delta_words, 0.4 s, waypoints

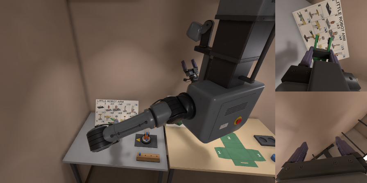R 422 356 1127, -27 -73 63, -92 0 -40, 94. L -185 814 870, -13 42 90, 49 -76 43, 51. Base. Camera 1017, 0 50 87, 100 -1 0

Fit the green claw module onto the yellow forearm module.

R right 0 L right 52 up 41 away 11 tipaway 21 ccw 7 tipright 19 close 10 B500500500
